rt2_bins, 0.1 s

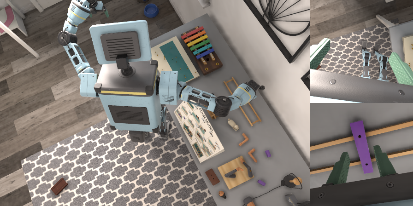R 110 -764 71, 0 0 -100, -86 -50 0, 45. L 544 286 408, 0 0 -100, 0 -100 0, 110. Base. Camera -532 -401 1926, 29 15 -95, 9 -99 -12

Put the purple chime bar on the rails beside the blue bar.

0 126 132 121 128 128 128 150 128 128 128 128 128 128 0 128 128 128
